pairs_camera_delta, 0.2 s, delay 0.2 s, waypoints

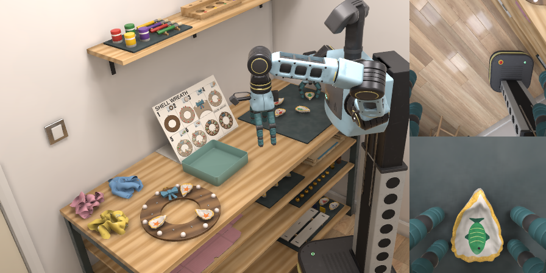R 589 -236 2565, 11 85 52, -98 1 19, 62, tips 19 -39 131, 19 39 131, -19 38 131, -19 -39 131. L 173 -20 1362, 10 84 53, -9 -52 85, 112, tips 19 66 131, 19 -66 131, -19 -66 131, -19 66 131. Base. Camera 1242, -10 -84 -53

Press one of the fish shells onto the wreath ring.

R: position x=+0 y=+1 z=-2 rotation rx=+0.0 ry=+0.2 rz=+0.0 grip=+1 thumb thumb_x=+0 thumb_y=+0 thumb_z=+0 index index_x=+0 index_y=+0 index_z=+0 middle middle_x=+0 middle_y=+0 middle_z=+0 ring ring_x=+0 ring_y=+0 ring_z=+0 | L: position x=+0 y=+0 z=+0 rotation rx=+0.0 ry=+0.0 rz=+0.0 | base forward=+0 left=+0 turn_left=+0.0
